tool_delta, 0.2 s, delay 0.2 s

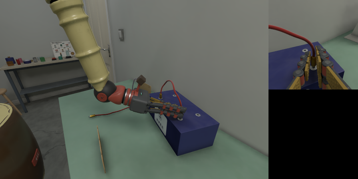R 153 278 389, 96 28 -8, -9 0 -100, 11. Base. Camera 433, -2 43 90, 100 4 0

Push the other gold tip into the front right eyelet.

R496500500500500500495
